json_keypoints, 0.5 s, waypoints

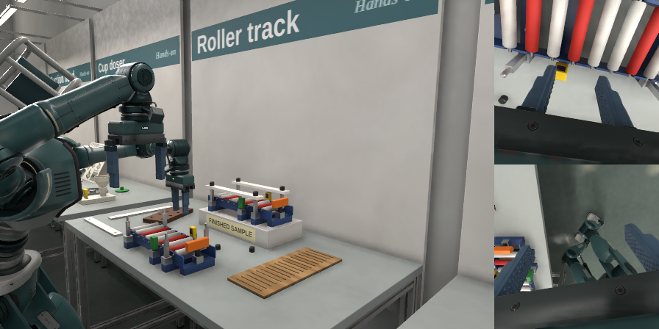R 359 -360 340, 0 0 -100, -73 -68 0, 110. L 462 74 158, 1 0 -100, -50 86 -1, 48. Base. Camera 415 -1147 468, 22 97 -13, 97 -22 1
{"right": {"points": [358.6, -360.3, 460.2, 406.0, -315.9, 340.2, 311.0, -404.6, 340.2]}, "left": {"points": [460.6, 73.7, 277.6, 444.7, 103.1, 157.4, 479.2, 44.0, 157.8]}, "base": [0.0, 0.0, 0.000]}

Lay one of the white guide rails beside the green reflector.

{"right": {"points": [358.5, -360.2, 460.2, 406.0, -315.9, 340.2, 311.0, -404.6, 340.3]}, "left": {"points": [405.8, 263.7, 268.4, 389.1, 293.6, 148.4, 423.5, 234.4, 148.4]}, "base": [0.1, -0.2, 0.000]}
